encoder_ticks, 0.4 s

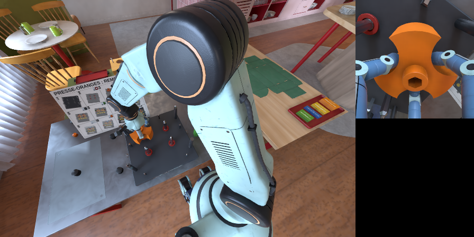R joints -33 23 108 -7 42 38, 376 258 918, 0 0 -100, 100 1 0, 48, tips 0 -31 146, 29 15 146, -28 16 146. Torso joints 255. Base. Camera 38 184 1489, 49 -21 -85, -38 -92 0
1668,2310,3275,1963,2525,2482,48,0,-31,146,29,15,146,-28,16,146,255,0,0,2048

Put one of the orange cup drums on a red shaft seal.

1669,2321,3281,1960,2508,2484,33,0,-9,137,4,-1,134,-4,-2,134,255,0,0,2048
